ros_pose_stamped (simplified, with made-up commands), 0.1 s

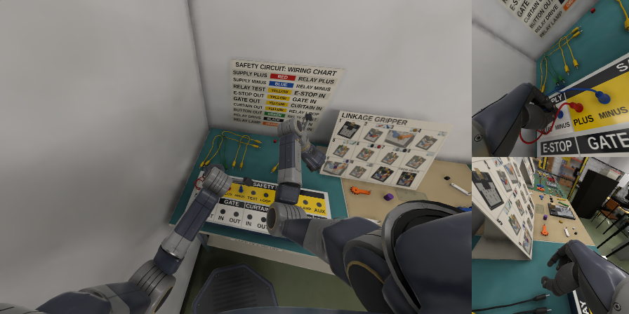R 473 -419 113, 21 -23 -95, -74 -67 0, 12, tips 15 27 124, 15 66 126, 6 43 74, -10 40 66, -22 39 60. L 474 -5 77, 4 17 -98, -99 13 -2, 0, tips 15 -44 124, 24 -50 126, 5 -47 124, -10 -41 60, -21 -40 54. Base. Head -11 52. Camera 103 -15 707, 61 -12 -78, -19 -98 0
right_pose: {position: {x: 0.4734, y: -0.4193, z: 0.1130}, orientation: {x: 0.903, y: -0.398, z: 0.147, w: 0.064}}
right_gripper: {position: 0.0124}
right_thumb: {thumb_x: 0.0150, thumb_y: 0.0274, thumb_z: 0.1240}
right_index: {index_x: 0.0152, index_y: 0.0660, index_z: 0.1259}
right_middle: {middle_x: 0.0064, middle_y: 0.0435, middle_z: 0.0741}
right_ring: {ring_x: -0.0102, ring_y: 0.0401, ring_z: 0.0659}
right_little: {little_x: -0.0217, little_y: 0.0392, little_z: 0.0599}
left_pose: {position: {x: 0.4740, y: -0.0047, z: 0.0775}, orientation: {x: -0.656, y: 0.750, z: 0.052, w: 0.072}}
left_gripper: {position: 0.0000}
left_thumb: {thumb_x: 0.0154, thumb_y: -0.0443, thumb_z: 0.1238}
left_index: {index_x: 0.0244, index_y: -0.0499, index_z: 0.1256}
left_middle: {middle_x: 0.0053, middle_y: -0.0467, middle_z: 0.1237}
left_ring: {ring_x: -0.0097, ring_y: -0.0412, ring_z: 0.0599}
left_little: {little_x: -0.0211, little_y: -0.0402, little_z: 0.0542}
base: {forward: 0.0000, left: 0.0000, turn_left: 0.000}
head: {pan: -0.192, tilt: 0.899}

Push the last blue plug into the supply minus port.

right_pose: {position: {x: 0.4837, y: -0.3987, z: 0.1364}, orientation: {x: 0.913, y: -0.388, z: 0.118, w: 0.051}}
right_gripper: {position: 0.0126}
right_thumb: {thumb_x: 0.0151, thumb_y: 0.0280, thumb_z: 0.1245}
right_index: {index_x: 0.0152, index_y: 0.0667, index_z: 0.1251}
right_middle: {middle_x: 0.0063, middle_y: 0.0437, middle_z: 0.0740}
right_little: {little_x: -0.0215, little_y: 0.0393, little_z: 0.0600}
left_pose: {position: {x: 0.4787, y: -0.0050, z: 0.0795}, orientation: {x: -0.656, y: 0.750, z: 0.057, w: 0.071}}
left_gripper: {position: 0.0056}
left_thumb: {thumb_x: 0.0154, thumb_y: -0.0333, thumb_z: 0.1248}
left_index: {index_x: 0.0254, index_y: -0.0609, index_z: 0.1266}
left_middle: {middle_x: 0.0063, middle_y: -0.0607, middle_z: 0.1257}
left_ring: {ring_x: -0.0097, ring_y: -0.0402, ring_z: 0.0649}
left_little: {little_x: -0.0211, little_y: -0.0392, little_z: 0.0582}
base: {forward: 0.0001, left: 0.0001, turn_left: 0.000}
head: {pan: -0.190, tilt: 0.898}
